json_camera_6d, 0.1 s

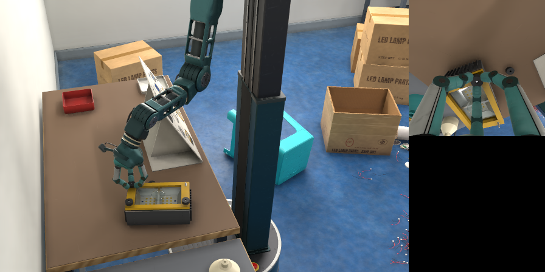R -237 153 1536, -1 81 59, 77 -37 52, 17, tips 0 -17 151, 15 8 151, -15 9 151. Base. Camera 1117, 0 -81 -58
{"arm": {"position": [-0.237, 0.153, 1.536], "rotation": [-0.639, -0.459, 0.618, 0.769, -0.373, 0.519], "gripper": 0.017, "thumb": [0.000, -0.017, 0.151], "index": [0.015, 0.008, 0.151], "middle": [-0.015, 0.009, 0.151]}, "base": [0.000, 0.000, 0.000]}

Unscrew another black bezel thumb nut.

{"arm": {"position": [-0.238, 0.154, 1.536], "rotation": [-0.688, -0.422, 0.590, 0.726, -0.397, 0.562], "gripper": 0.021, "thumb": [0.000, 0.011, 0.134], "index": [-0.020, -0.012, 0.122], "middle": [0.018, -0.011, 0.124]}, "base": [0.000, 0.000, 0.000]}
